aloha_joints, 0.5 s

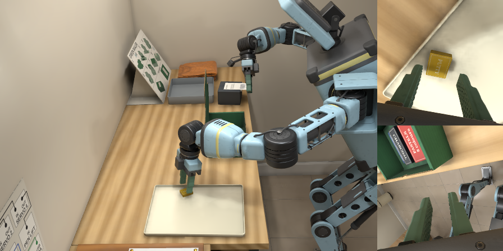R joints 116 56 -81 116 -64 67 -124, 440 -134 155, -10 61 -78, -3 -79 -61, 24. L joints 115 56 -91 81 -101 80 -118, 602 429 44, 14 10 -98, -59 81 0, 49. Torso joints 366. Base. Camera 266 1580 970, 23 -84 -50, -97 -22 -7
[2.005, 0.972, -1.580, 1.406, -1.760, 1.397, -2.055, 0.45, 2.020, 0.975, -1.412, 2.026, -1.123, 1.166, -2.165, 0.22, 0.366, 0.000, 0.000, 0.000]

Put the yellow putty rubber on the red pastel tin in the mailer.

[1.961, 0.956, -1.587, 1.373, -1.772, 1.345, -2.073, 0.45, 2.019, 0.975, -1.412, 2.027, -1.123, 1.165, -2.166, 0.22, 0.366, 0.000, 0.000, 0.000]
